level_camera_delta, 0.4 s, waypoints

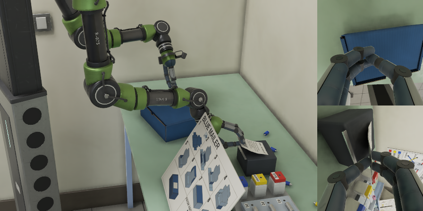R 295 926 1403, 89 42 -15, 44 -90 6, 0, tips 0 -6 145, 12 8 146, -12 7 147. L 60 892 1801, 16 98 -14, 25 -18 -95, 0, tips 0 1 142, 12 -1 144, -12 0 145. Base. Camera 1043, 0 48 87, 100 0 0

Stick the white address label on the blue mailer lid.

R522439514500499499500t500509496i500493497m500490496 L500500500t500481488i500517490m500517491
